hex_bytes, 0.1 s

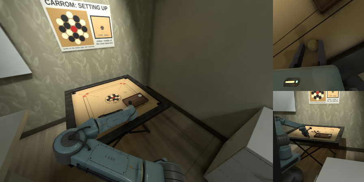R -64 603 522, -12 80 59, 98 0 21, 37. Base. Camera 1128, 0 56 83, 100 0 0

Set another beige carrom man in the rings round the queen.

7F97F48118008008007AD800800800
